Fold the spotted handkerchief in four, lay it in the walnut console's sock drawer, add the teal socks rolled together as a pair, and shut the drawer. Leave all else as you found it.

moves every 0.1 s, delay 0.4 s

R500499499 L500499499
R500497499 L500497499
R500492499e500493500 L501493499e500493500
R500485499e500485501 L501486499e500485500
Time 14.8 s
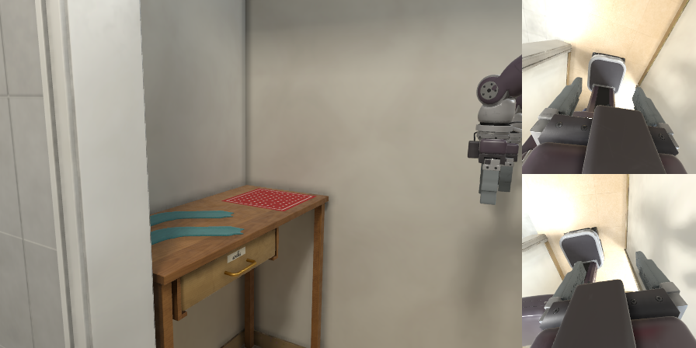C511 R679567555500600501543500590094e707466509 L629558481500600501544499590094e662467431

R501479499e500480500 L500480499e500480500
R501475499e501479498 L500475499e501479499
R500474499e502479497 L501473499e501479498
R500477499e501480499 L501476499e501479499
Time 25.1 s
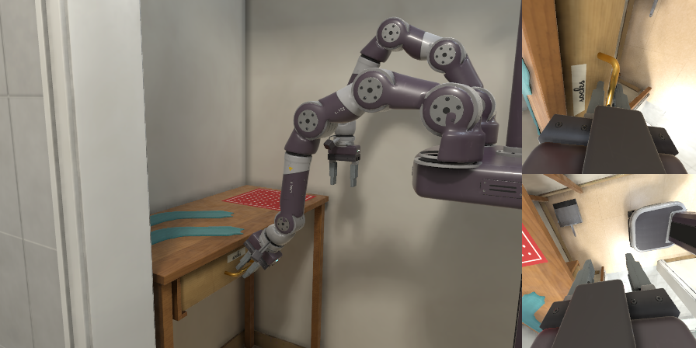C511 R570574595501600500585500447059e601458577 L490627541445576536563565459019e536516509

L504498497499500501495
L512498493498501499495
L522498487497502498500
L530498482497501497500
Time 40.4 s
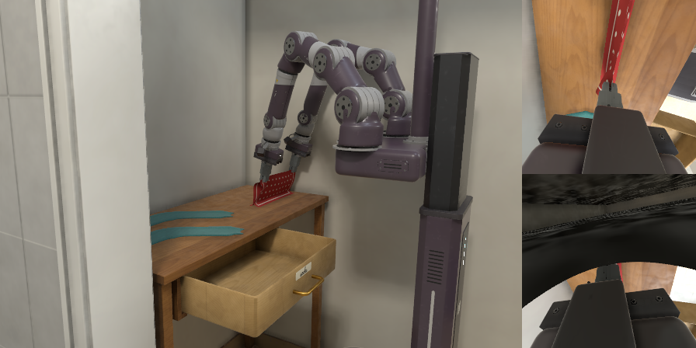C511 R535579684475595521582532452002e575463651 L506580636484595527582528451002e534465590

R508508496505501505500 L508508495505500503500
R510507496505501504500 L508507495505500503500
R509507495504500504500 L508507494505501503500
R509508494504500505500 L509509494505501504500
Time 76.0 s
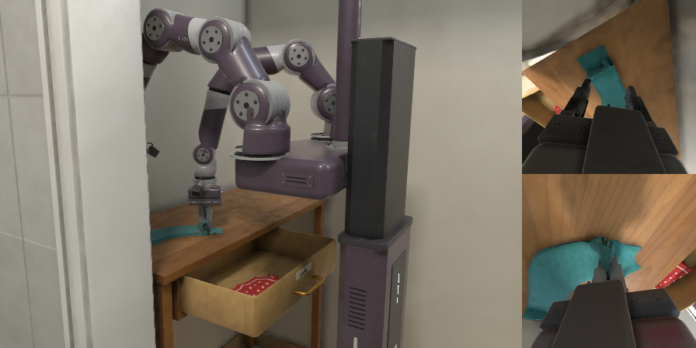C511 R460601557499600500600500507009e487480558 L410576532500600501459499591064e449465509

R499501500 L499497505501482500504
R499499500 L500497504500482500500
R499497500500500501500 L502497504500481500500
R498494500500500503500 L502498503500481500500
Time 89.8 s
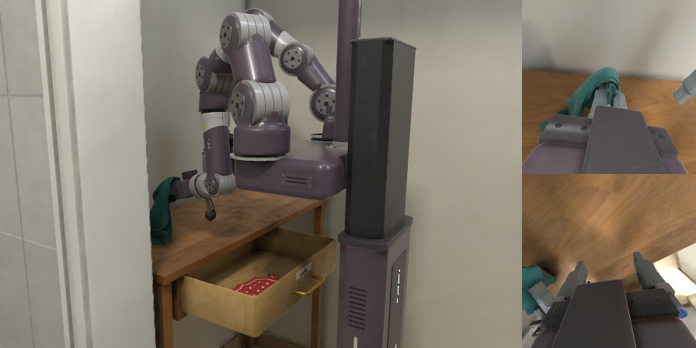C511 R468569593500600500581499558086e500451580 L436572560431523569572504570012e475490522

R487495505500497501500 L502500505470510531500
R487495505500496500500 L503501506470509531500
R487494505500496500504 L503502508470509532500
R487494504500497501500 L504503510470509532500
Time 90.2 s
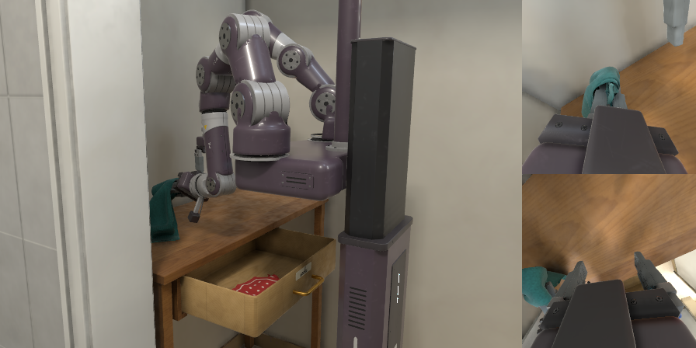C511 R462567595501600501578499562089e498453580 L437572560431524568564565542012e475490524

R488495504500497501500 L504503510470509532500
R487496499500497500500 L504502511470509532500
R485497493500498500500 L504503511470509532500
R484499484500498500500 L504502510470508532500
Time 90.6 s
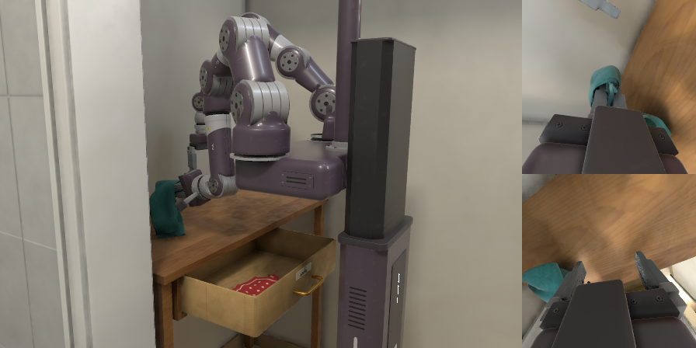C511 R456565598501600501575499566093e497454581 L437573564429522567526596496012e477492527

R483500477500498500500 L504502509470508531500
R483501472500498501500 L503502508469508532500
R482502470500498501500 L503502507470507531500
R482501471500498500500 L503500504476506525500
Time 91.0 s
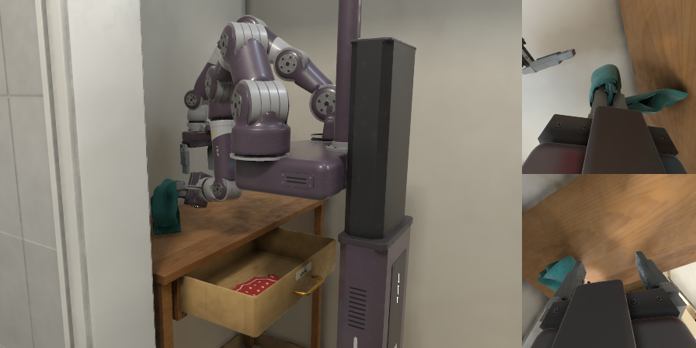C511 R450563597501600501572499569093e495456580 L439575569429519567477585452012e479495532

R484501473500498500500 L502500503483504518500
R489501480 L501500501491502509500
R493501487 L501499500497501503500
R497499493
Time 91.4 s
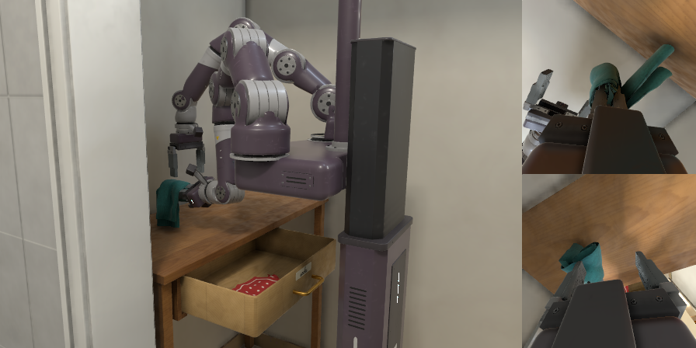C511 R442564586500600501570499571093e490459574 L440576573428516567440535428012e481498535

R500499498
hold
hold
hold
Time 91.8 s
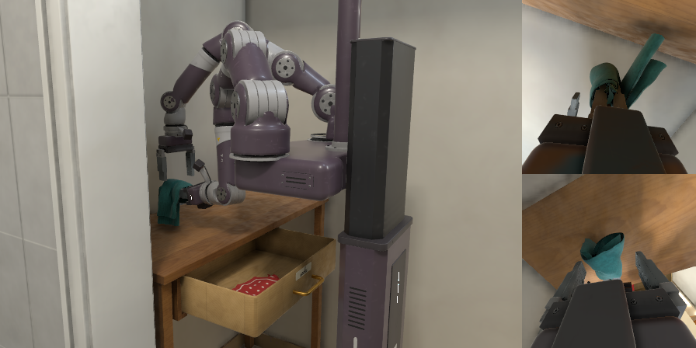C511 R436565577501600501569499573093e487462569 L440576573428515568433512426012e481499536

hold
R500504498
R499510497
R497518496
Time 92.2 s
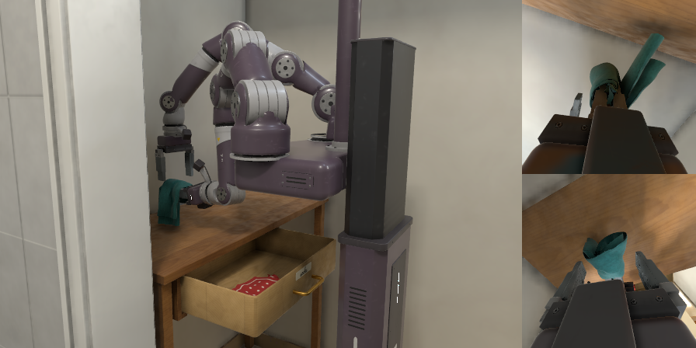C511 R436564577500600501569499573093e487462569 L440576574428515568433513427012e481499536

R497523495
R498526496
R499525498
R501524499500499501497
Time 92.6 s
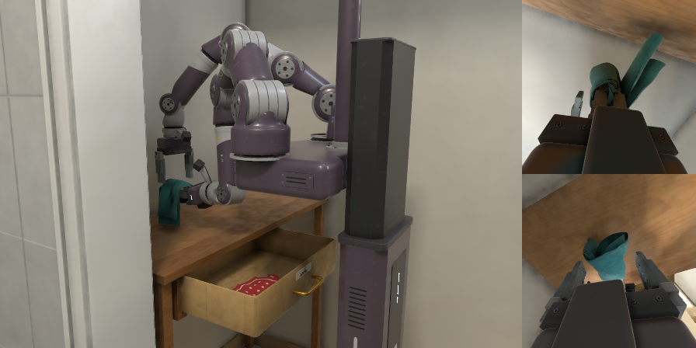C511 R436567576500600501569499573093e486464568 L440576573428515568433513427012e481499536

R501522499500499501490
R502517500500500501490
R502511501500500500490
R502505502500500500490
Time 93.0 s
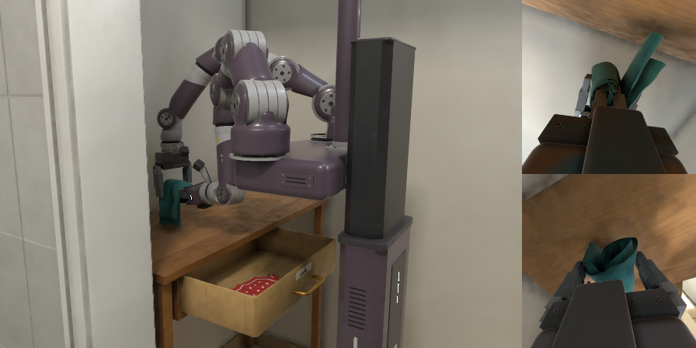C511 R434578575501600501569499573093e481472568 L440576573428515568433513427012e481499536

R502500502500500501490
R503498502500500501490
R503499502500500500490
R502499502500500500490
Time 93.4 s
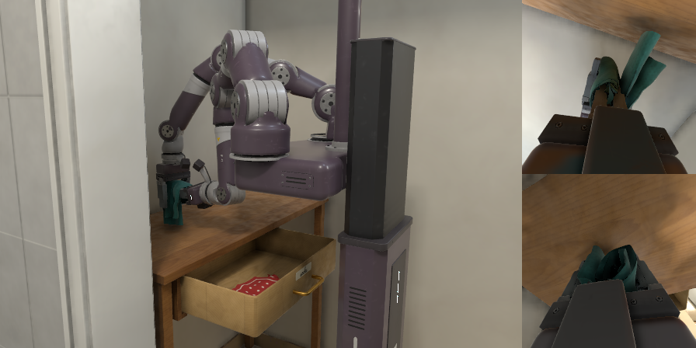C511 R434586575501600501568499573073e479477569 L440576573428515568433513426012e481499536

R502499502500500500490
R502499501500500500490
R501499500501500500490
R501499499501500500490
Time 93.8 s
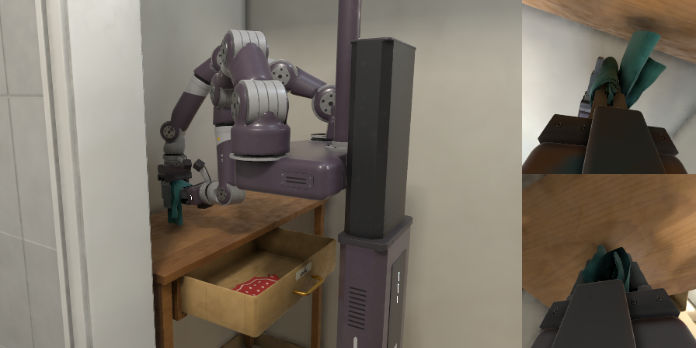C511 R435587576500600500568500573053e479477569 L440576573428515568433513427012e482499536

R501499499500500500490
R502499500500500500490
R502499500500500500490
R501500499500500500490
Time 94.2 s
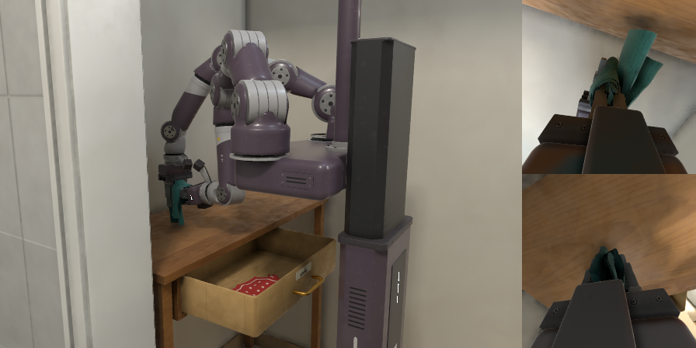C511 R435586577500600501568499573035e480477570 L440576573428515568433513426012e482499536

hold
hold
hold
R502499499500500500490
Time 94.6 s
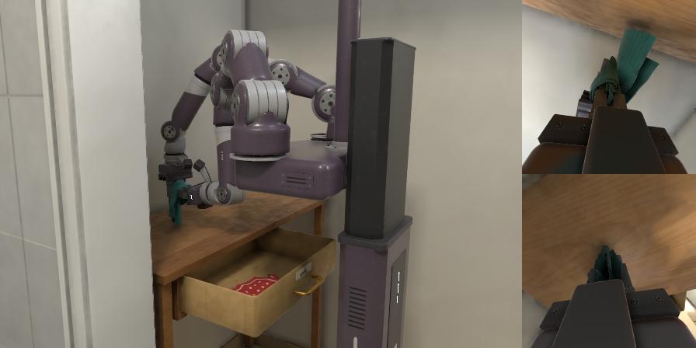C511 R435586577500600501568499573022e480477570 L440576573428515568433512426012e482499536

hold
hold
hold
hold
hold
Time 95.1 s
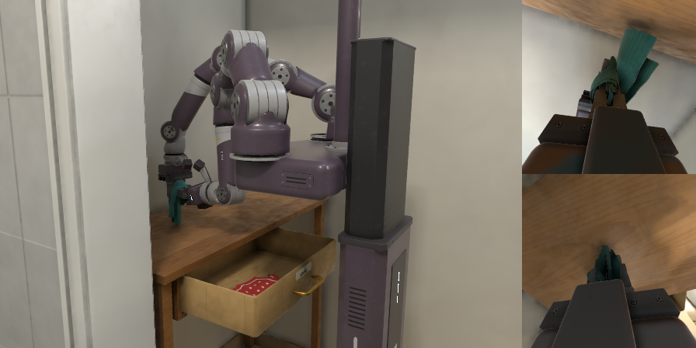C511 R435586577500600500568499573021e480477570 L440576573428515568433512426012e482499536

R501499499 L501499500500500500510
R500500499 L501499499500500500503
R499500500 L502498499
R497500502 L504498497500500500505
R495500505 L507498494500500500506
R492501508 L509497492
R490502510 L510496491
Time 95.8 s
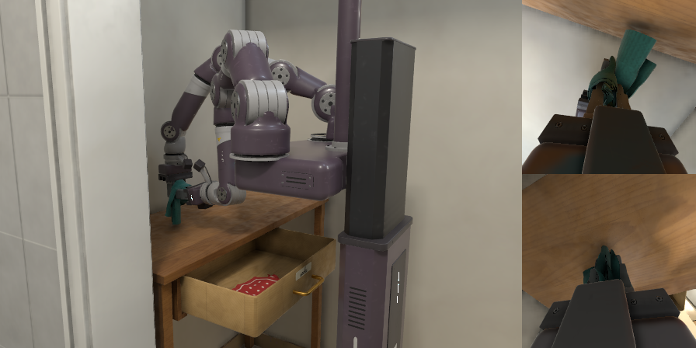C511 R435587577500600500568500573020e479477570 L441576573428515568433512426015e482499536

R489502513 L508495490501500499500
R489501514 L505494489503499498500
R493500514 L498493484504499496503
R499499514 L489493479505499493500
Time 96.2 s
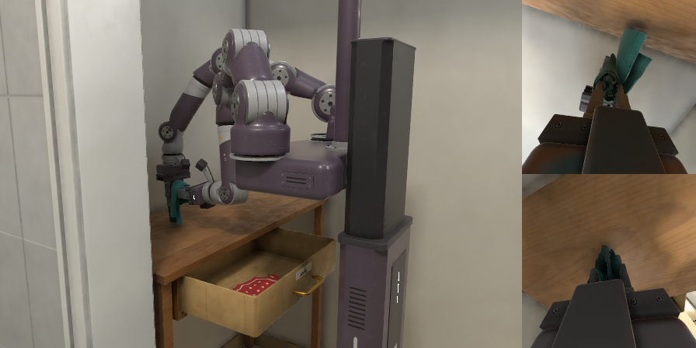C511 R433587579500600500568499573020e479479571 L443575571428515568434512426021e484499536

R505497514 L481493473506498491495
R508495513 L476493469507497490492
R510494513 L474493467507497489500
R510494513 L474493467507497489497
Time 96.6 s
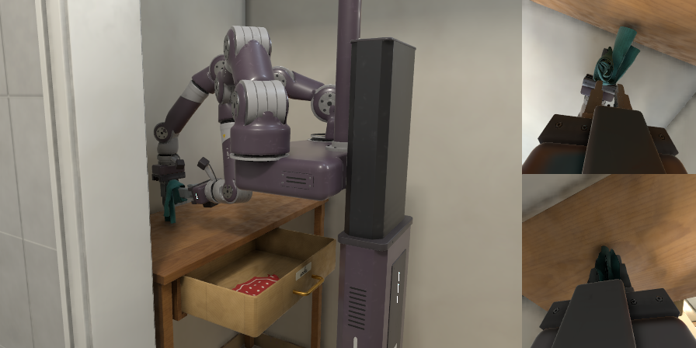C511 R428588586500600500568500573020e478484575 L444573565428516568435517426024e484496534

R511495513 L476492469507497490500
R509495512 L478493472506498491500
R508496509 L483495478504498493500
R505497506 L489496486503499496500
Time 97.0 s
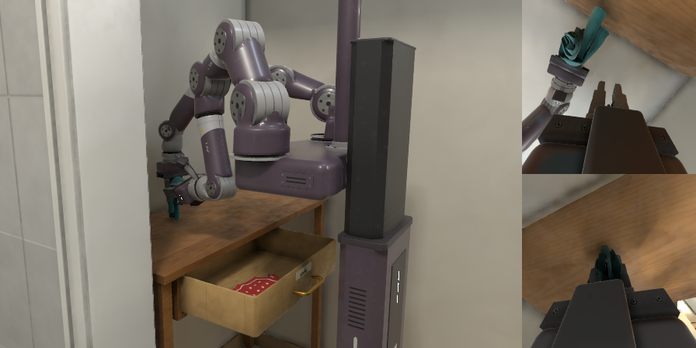C511 R431586592500600500568500573020e479482579 L434570553428520567441534427016e468491524

R503498503 L495497494502500498500
hold
hold
hold
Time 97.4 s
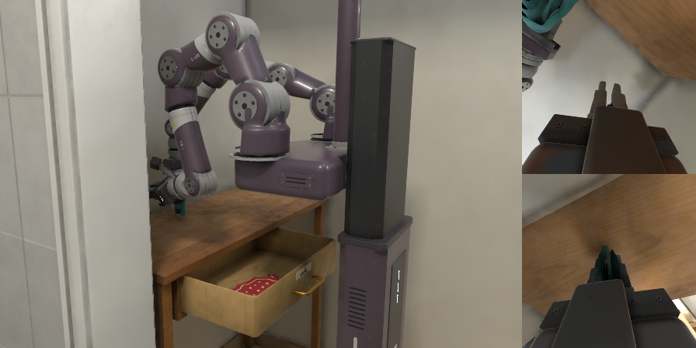C511 R435585597500600500568500573020e481479582 L424568541429525566450549428013e455486508

hold
hold
L502499500
hold
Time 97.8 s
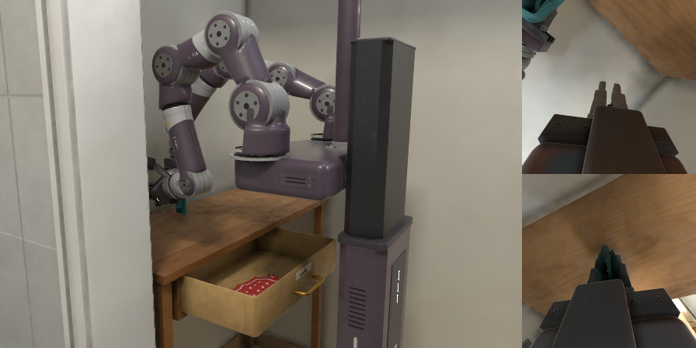C511 R435585598500600501568499573020e482479582 L423568539430525567451551429013e454486505

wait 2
B498500500
B491499500
B481497500
B470495500
B461493500
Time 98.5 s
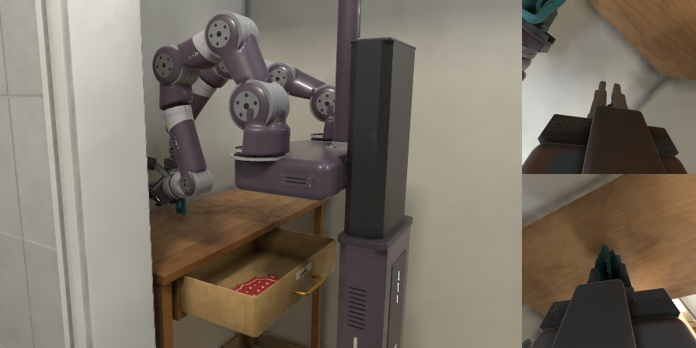C511 R435585598500600501568499573020e482479582 L423568539430525567451551429013e454486505

B453492500
B447491500
B442490500
B438490500
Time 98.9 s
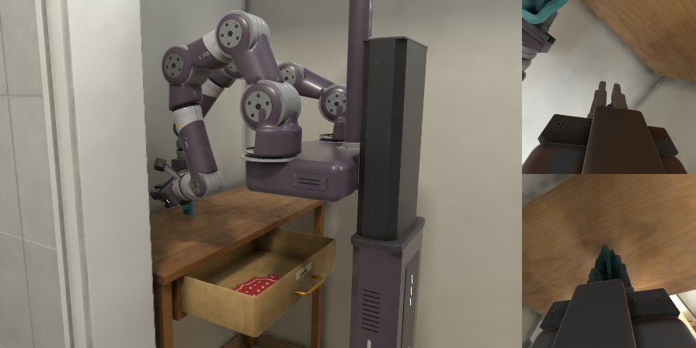C511 R444585594500600501568499573020e489478579 L432568535430525567451551429013e461485502

B435489500
B434489500
B435489501
B438490500
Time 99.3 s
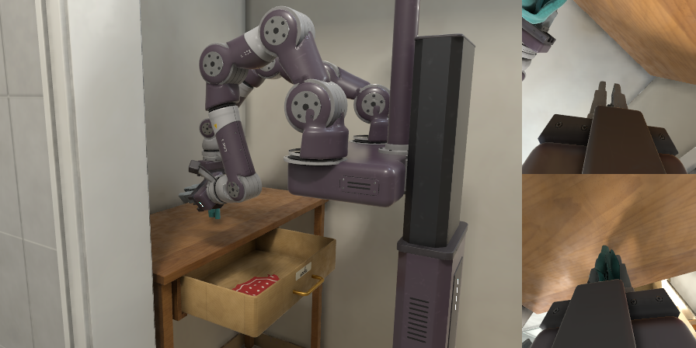C511 R467585584500600501568499573020e510478570 L455568526430525567451551429013e483486493

B443491500
B449491500
B455492500
B463494500
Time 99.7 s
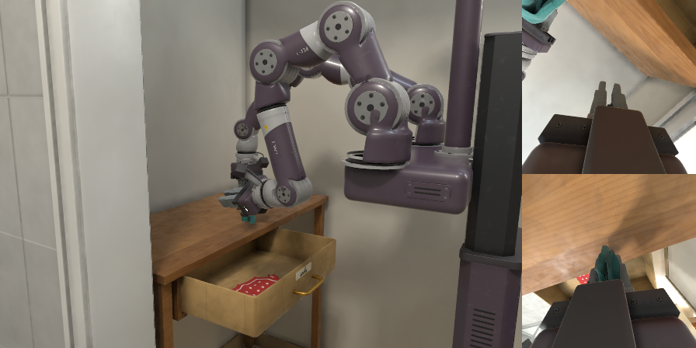C511 R494584573500600501568499573020e537479559 L483567514430525567451551429013e510486482

B473496500
B483497500
B492499500
hold
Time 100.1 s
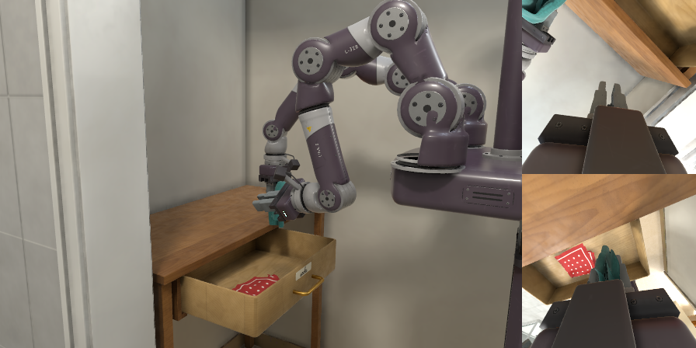C511 R517584564500600501568500573020e563479548 L505567505430525567451551429013e535486471

hold
hold
hold
hold
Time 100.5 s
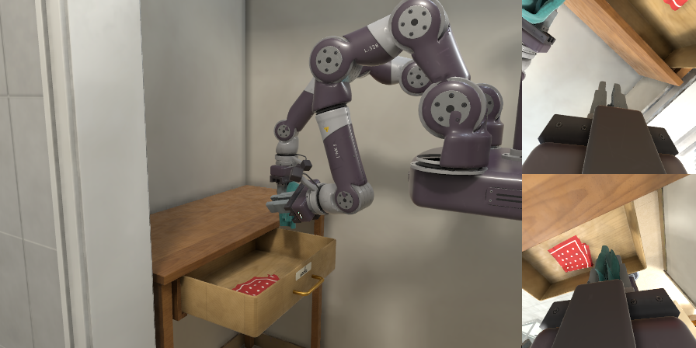C511 R521584562500600501568499573020e567479546 L509567503430525567451551429013e540486469

hold
hold
R503507502501499500500
R505515504501497499500
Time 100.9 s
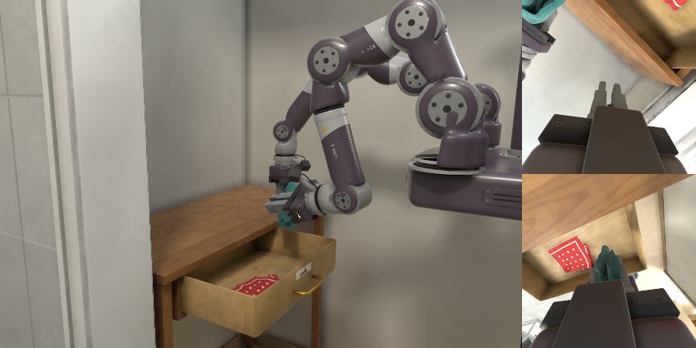C511 R520585562500600501568499573020e567479546 L508568503430525567451551429013e539486469

R509527508502495498500
R512537511503493498500
R513543512503491498500
R513545512504491498500
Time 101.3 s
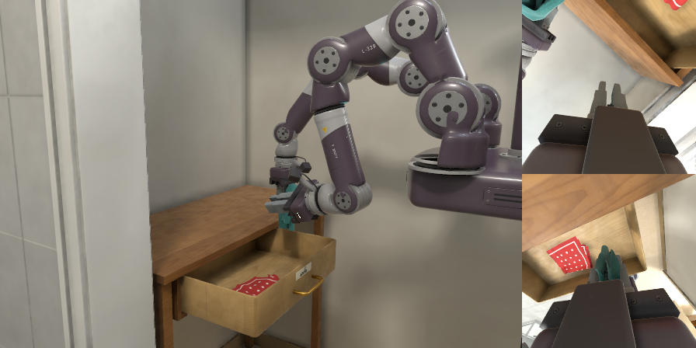C511 R521587562501600501567499574020e567480547 L508568503430525567451551429013e539486469

R510541507503493499500
R504536500502494500500
R497529491501496501500
R491522482499498502500
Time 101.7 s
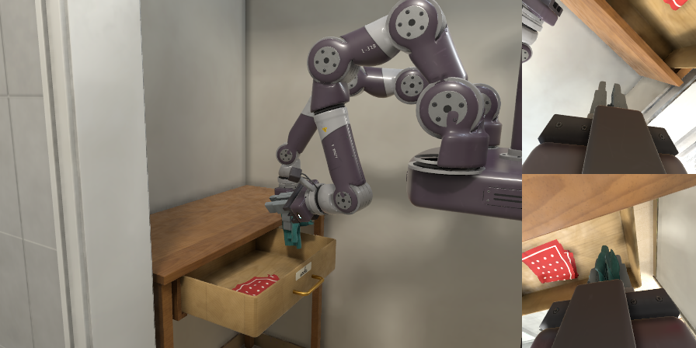C511 R525604567504600505559494581020e564491549 L508568503430525567451551429013e539486469

R488518478497499502500
R486516477495499504500
R486513477491499506500
R487510478488500508500
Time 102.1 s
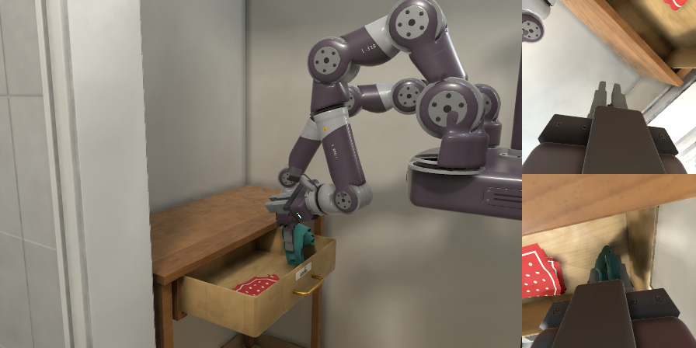C511 R525619566504600507553492584020e563505549 L508568503430525567451551429013e539486469

R488508481486500510500
R491506484484500511500
R494503490483500511500
R497502495484500511500
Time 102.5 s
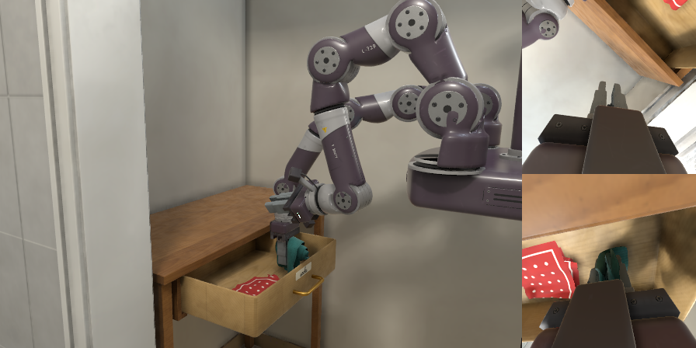C511 R519626556498600497553504585020e562514546 L508568503430525567451551429013e539486469

R499501498484500511500
R500500499484500511500 L502500499
R500501499485500510500 L503505498498499499500
R501502500488500508512 L505512496496499497500
